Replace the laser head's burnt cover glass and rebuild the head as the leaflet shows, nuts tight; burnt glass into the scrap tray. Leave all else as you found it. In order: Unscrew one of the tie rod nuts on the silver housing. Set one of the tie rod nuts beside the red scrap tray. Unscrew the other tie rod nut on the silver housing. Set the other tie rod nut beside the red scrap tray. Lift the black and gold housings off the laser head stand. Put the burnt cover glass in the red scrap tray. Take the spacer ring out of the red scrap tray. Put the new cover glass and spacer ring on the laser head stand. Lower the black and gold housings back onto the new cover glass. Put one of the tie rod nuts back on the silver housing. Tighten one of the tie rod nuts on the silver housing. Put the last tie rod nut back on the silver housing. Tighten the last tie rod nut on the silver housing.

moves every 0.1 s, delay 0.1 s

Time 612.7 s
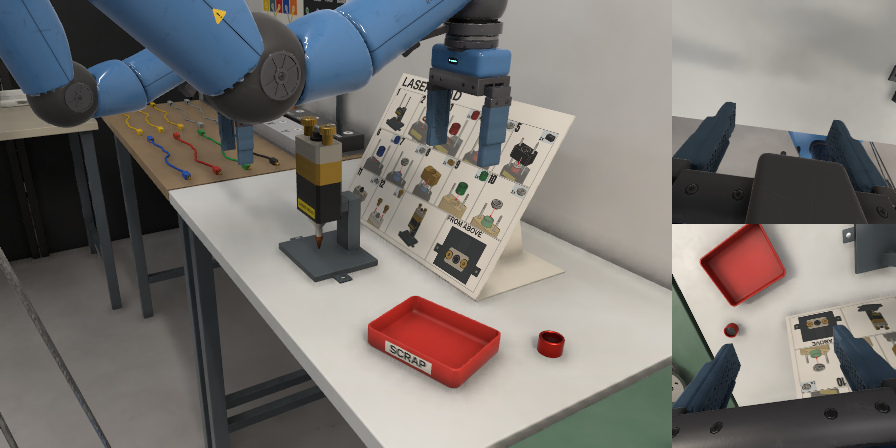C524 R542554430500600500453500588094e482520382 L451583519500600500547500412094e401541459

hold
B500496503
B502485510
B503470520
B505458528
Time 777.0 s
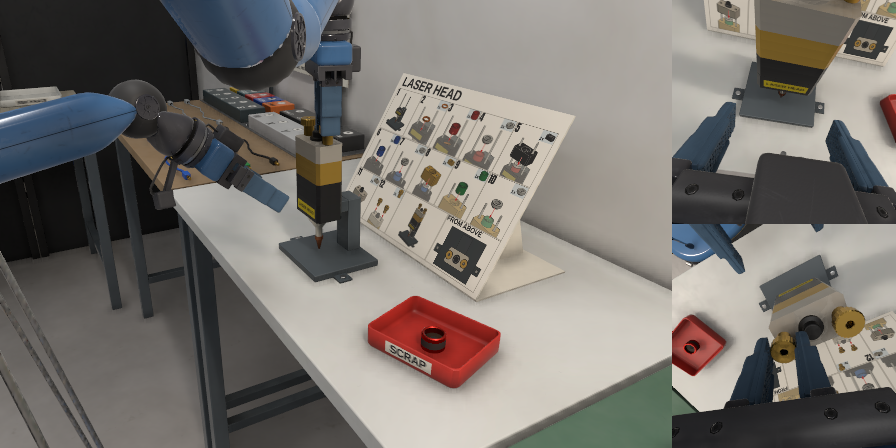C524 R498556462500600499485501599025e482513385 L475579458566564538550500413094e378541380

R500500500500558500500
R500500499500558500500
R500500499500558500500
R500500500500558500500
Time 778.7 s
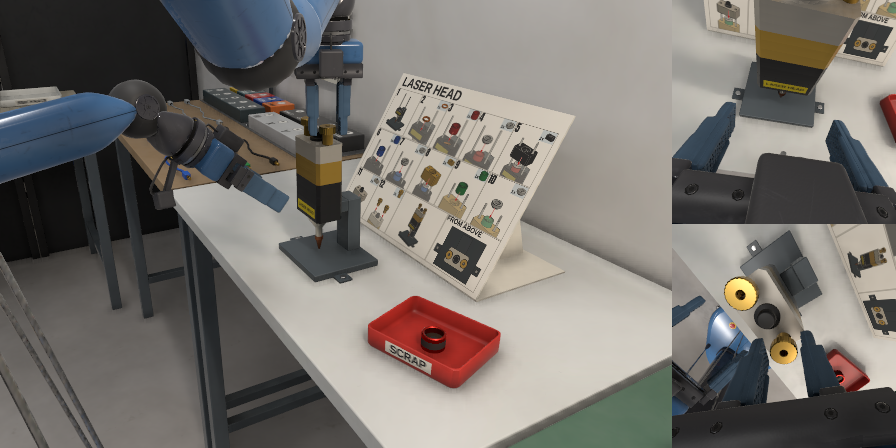C524 R497556462499600500597501524034e482513385 L475579458566564538550500413094e378541380

R500500499500442500500
R500500500500441500500
R500499500500442500500
R500499500500442500500
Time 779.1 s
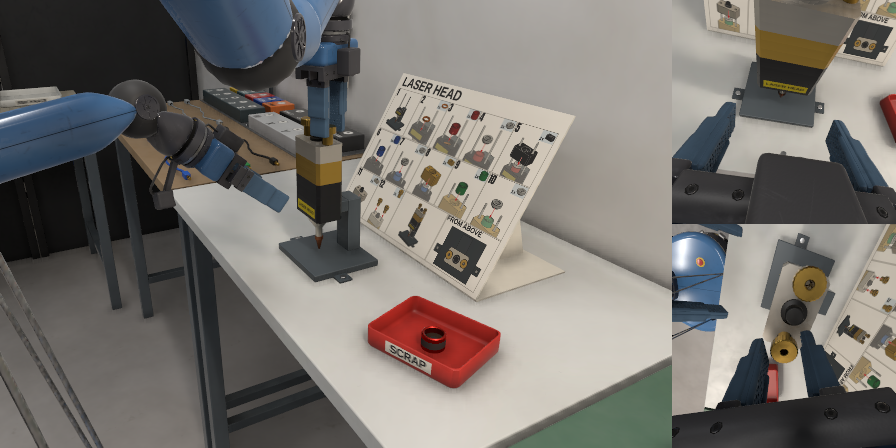C524 R498556462500600499542501591034e482513385 L475579458566564538550500413094e378541380

R500500499500442500500
R500500500500442500500
R500500500500442500500
R500499500500442500500
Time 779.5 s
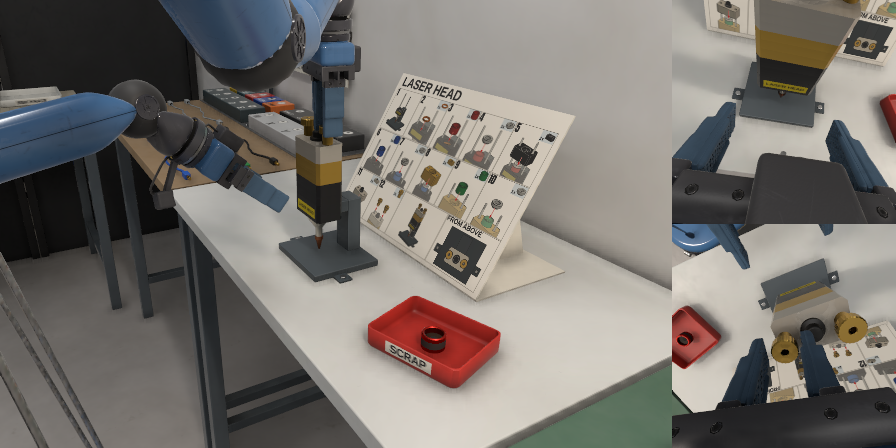C524 R498556462501600500455501589034e482513385 L475579458566564538550500413094e378541380

R500500500500441500500
R500500500500442500500
R499500499499452500482
R499499499499474500500
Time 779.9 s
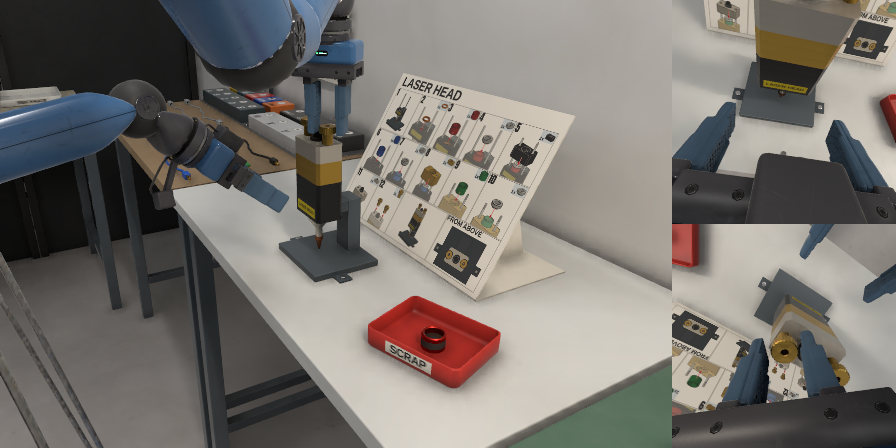C524 R497556462501600500402501520034e482513385 L475579458566564538550500413094e378541380

R500499500500492500500
hold
hold
hold
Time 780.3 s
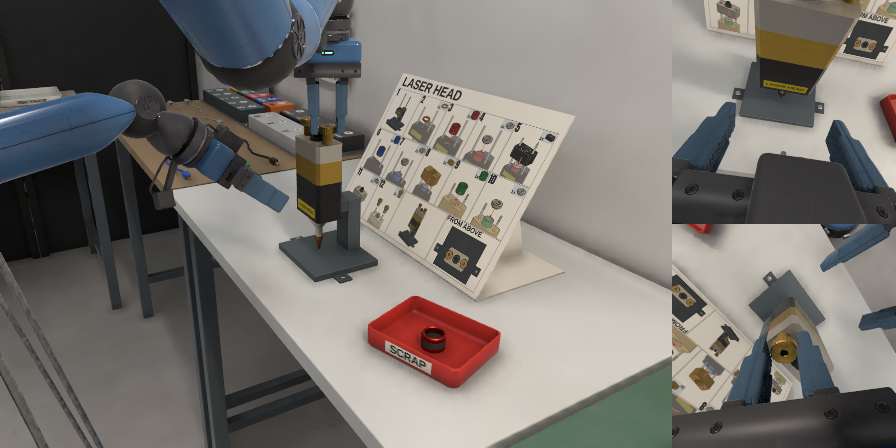C524 R497556462501600500400501497026e482513385 L475579458566564538550500413094e378541380

R500500500500510500500
R500500500500533500500
R500500500500551500500
R500500500500557500500
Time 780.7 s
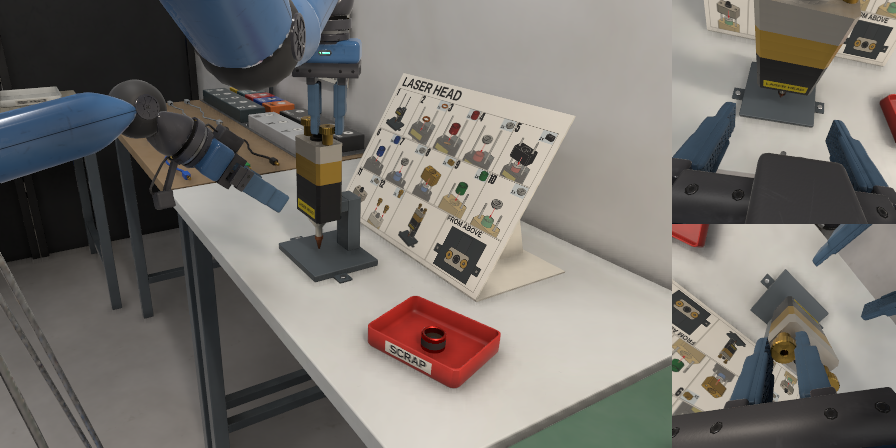C524 R497556462501600500402501520025e482513385 L475579458566564538550500413094e378541380

R500500500500558500500
R500500500500558500500
R500500500500558500500
R500500500500558500500
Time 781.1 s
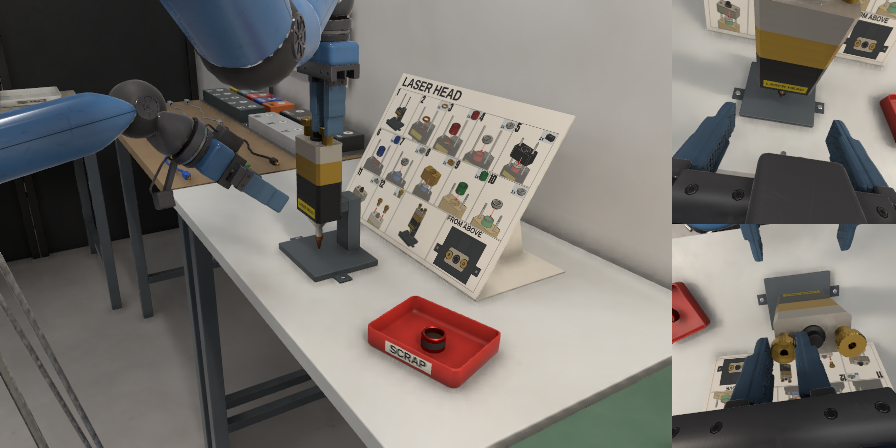C524 R497556462500600499454501589025e482513385 L475579458566564538550500413094e378541380

R501500500500559500500
R501500500500559500500
R500500500500558500500
R500500500500558500500
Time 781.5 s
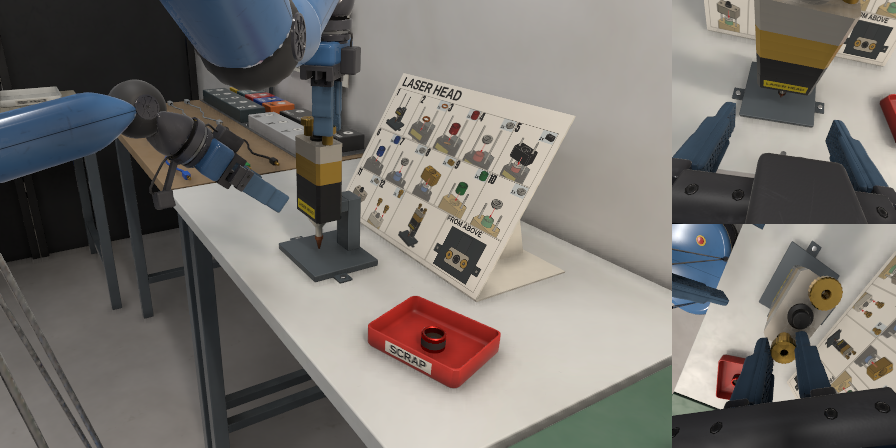C524 R497556462500600500540501591025e482513385 L475579458566564538550500413094e378541380

R500500500500553500500
R500500499500538500500
R500500500500490500500
hold
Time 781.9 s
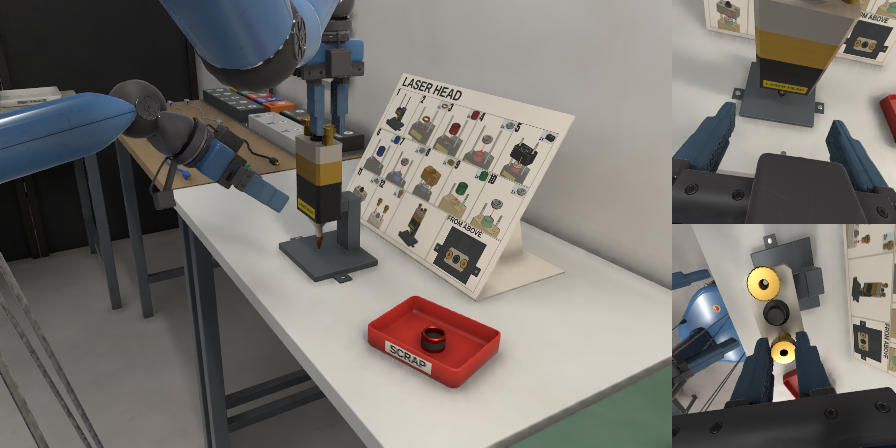C524 R497556462499600500592501540025e482513385 L475579458566564538550500413094e378541380

hold
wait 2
R500500500500499500520
hold
hold
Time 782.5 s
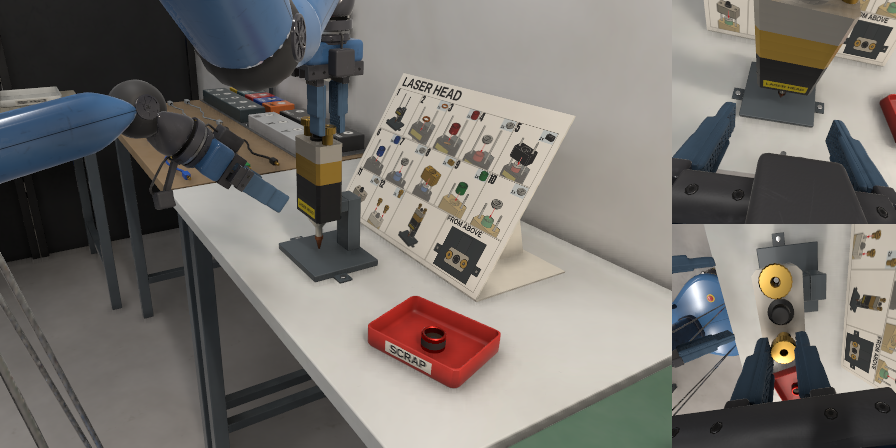C524 R497556462499600500582501557025e482513385 L475579458566564538550500413094e378541380

hold
hold
hold
R500497500
R499491500
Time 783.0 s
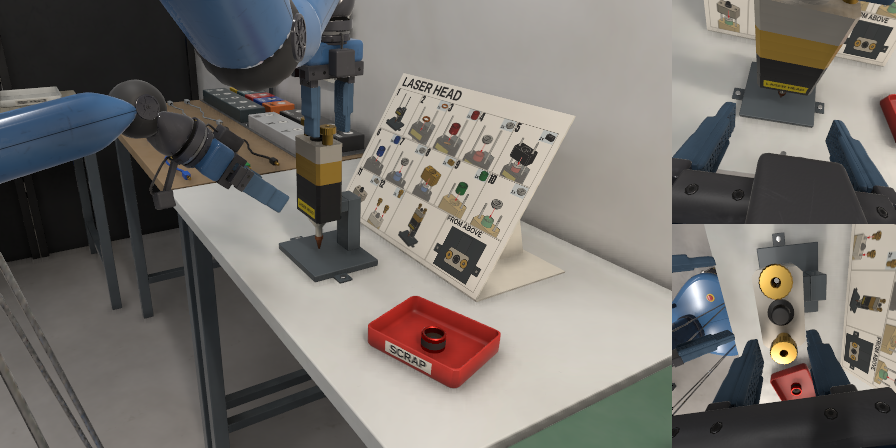C524 R497556462499600500582501558045e482513385 L475579458566564538550500413094e378541380

R501485499
R507485496500501500500
R515490492500503500500
R526499485500504500500
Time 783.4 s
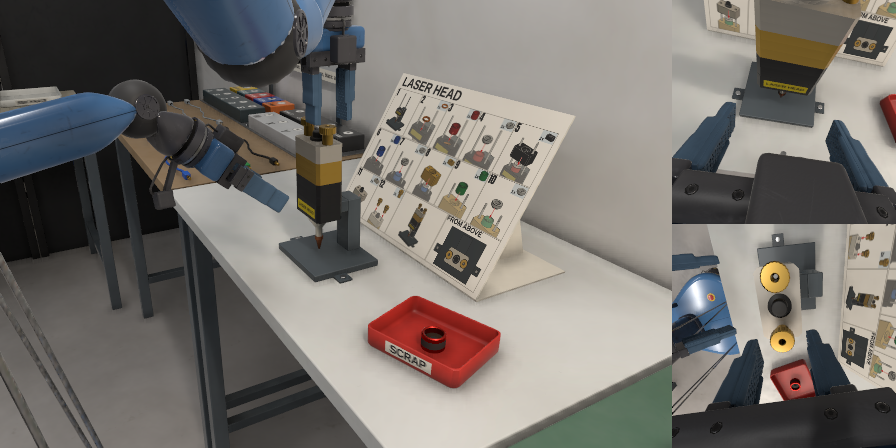C524 R499551461499600500582500557045e483513386 L475579458566564538550500413094e378541380

R533507478500506500540
R528516472500507500540
R519523467500507500540
R514525464500506500540
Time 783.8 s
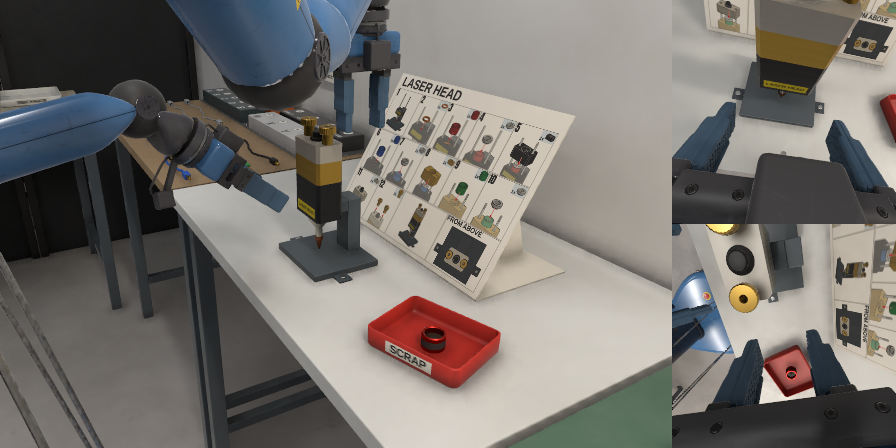C524 R511553453499600500587500550047e488518379 L475579458566564538550500413094e378541380

R512525462500506500532
R510525459499506500500
R509523460499506500500
R507517470500505499500
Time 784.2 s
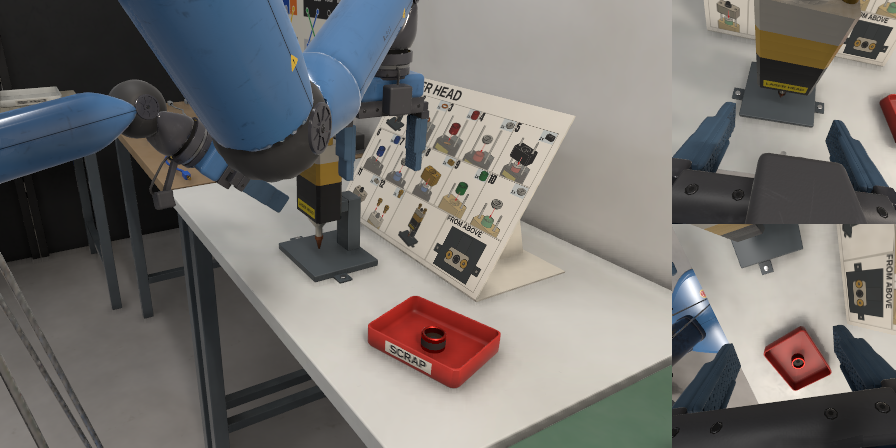C524 R517565435499600500591501541094e488530365 L475579458566564538550500413094e378541380

R504511482
R502505492499501500500
hold
hold
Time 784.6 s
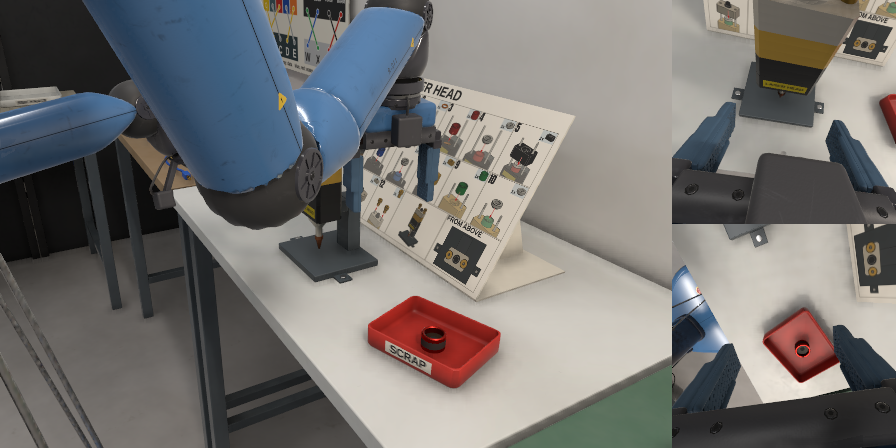C524 R519570426500600500593500537094e486535357 L475579458566564538550500413094e378541380

hold
hold
hold
hold
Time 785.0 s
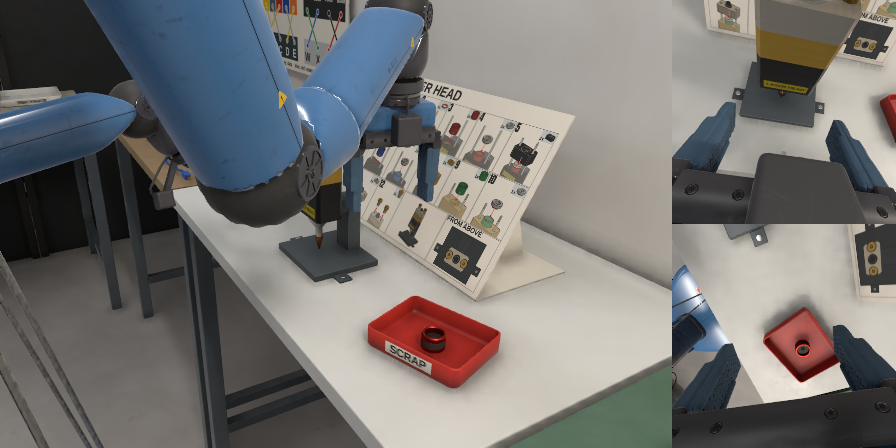C524 R519570426500600500593500537094e487534357 L475579458566564538550500413094e378541380

hold
hold
hold
hold
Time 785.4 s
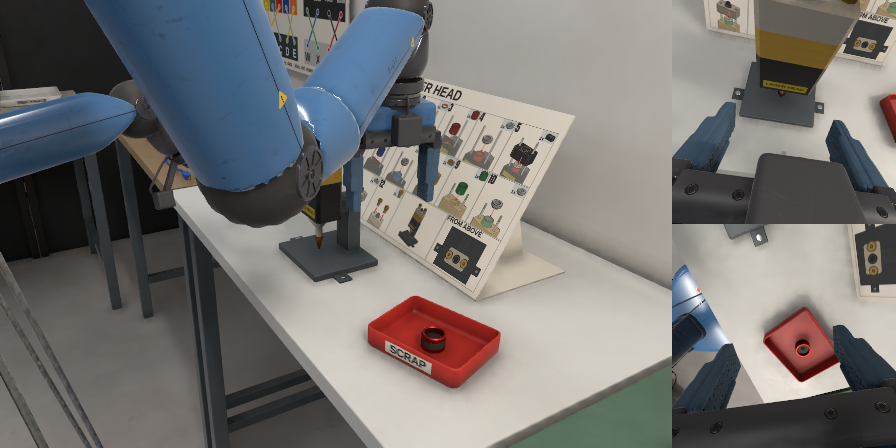C524 R519570426500600500593500537094e487534357 L475579458566564538550500413094e378541380

hold
hold
hold
hold
